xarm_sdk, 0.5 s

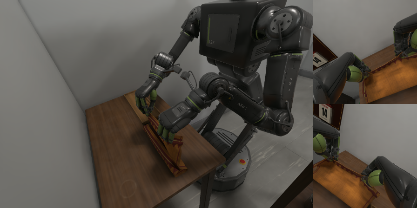R 522 59 170, 21 25 -94, 96 14 25, 0, tips 13 41 124, 19 52 126, 3 47 126, -13 47 122, -28 49 109. L 519 188 166, 25 -21 -94, -97 -3 -25, 0, tips 15 -40 125, 26 -47 125, 5 -48 126, -13 -47 121, -28 -49 109. Base. Camera 652 504 549, -29 -75 -60, -88 45 -14
right.set_servo_cartesian([521.6, 59.1, 169.7, 165.0, -12.0, 101.8])
right.set_gripper_position(0)
right.move_thumb(13.4, 41.2, 124.2)
right.move_index(19.4, 51.8, 126.0)
right.move_middle(2.7, 47.0, 126.0)
right.move_ring(-13.0, 47.4, 121.6)
right.move_little(-28.0, 48.5, 109.0)
left.set_servo_cartesian([518.7, 188.2, 165.6, -165.1, -12.2, -91.6])
left.set_gripper_position(0)
left.move_thumb(15.0, -40.1, 124.9)
left.move_index(26.2, -47.4, 124.8)
left.move_middle(5.2, -48.1, 126.1)
left.move_ring(-12.8, -46.7, 121.5)
left.move_little(-28.0, -49.2, 108.7)
base.move(0.0, 0.0, 0.0)

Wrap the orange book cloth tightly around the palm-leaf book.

right.set_servo_cartesian([557.8, 59.7, 160.5, 170.7, -11.5, 99.5])
right.move_thumb(16.7, 61.6, 115.9)
right.move_index(19.3, 37.8, 120.8)
right.move_middle(4.2, 41.3, 122.7)
right.move_ring(-12.9, 47.6, 121.5)
right.move_little(-27.9, 48.5, 109.0)
left.set_servo_cartesian([552.2, 187.8, 155.1, -170.8, -12.0, -90.4])
left.move_thumb(17.7, -62.2, 116.3)
left.move_index(20.0, -36.9, 120.1)
left.move_middle(5.1, -41.1, 122.5)
left.move_ring(-12.8, -47.5, 121.4)
left.move_little(-27.8, -50.0, 109.1)
